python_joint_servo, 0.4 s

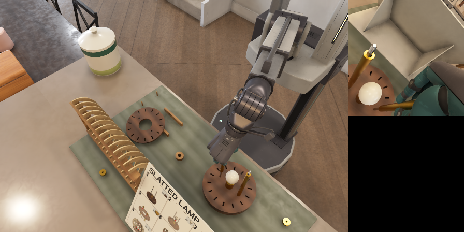R joints -22 104 146 -11 -80 16, 682 236 1109, -19 -9 -98, 98 7 -20, 0, tips 16 37 123, 24 56 121, 5 46 120, -8 28 64, -17 31 56. Torso joints 680. Base. Camera 1025 435 1889, -35 -46 -81, -76 65 -5
arm.servo_j([-0.386, 1.810, 0.146, -0.192, -1.401, 0.276])
arm.gripper.move(0.000)
arm.move_thumb(0.016, 0.037, 0.123)
arm.move_index(0.024, 0.056, 0.121)
arm.move_middle(0.005, 0.046, 0.120)
arm.move_ring(-0.008, 0.028, 0.064)
arm.move_little(-0.017, 0.031, 0.056)
torso.move(0.680)
base.move(0.000, 0.000, 0.000)

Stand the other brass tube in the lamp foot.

arm.servo_j([-0.390, 1.791, 0.143, -0.198, -1.383, 0.282])
arm.move_thumb(0.017, 0.049, 0.118)
arm.move_index(0.022, 0.046, 0.118)
arm.move_middle(0.005, 0.044, 0.118)
arm.move_ring(-0.008, 0.028, 0.062)
arm.move_little(-0.016, 0.031, 0.057)
